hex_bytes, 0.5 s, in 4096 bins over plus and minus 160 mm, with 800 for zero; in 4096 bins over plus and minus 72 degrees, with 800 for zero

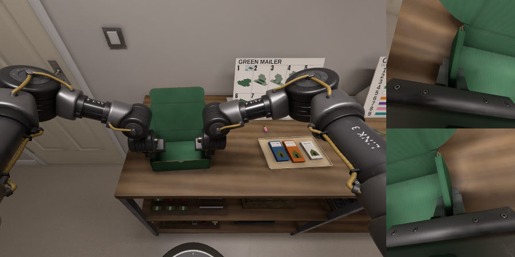R 59 600 424, -2 88 47, 100 -1 6, 10. L -166 601 413, -3 89 46, 100 0 6, 10. Base. Head 0 49. Camera 627, 0 75 66, 100 0 0

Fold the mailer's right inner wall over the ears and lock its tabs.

8998EC7B381A7FD7CDEB77FD8C479582E8057B1EB37FF800803800800
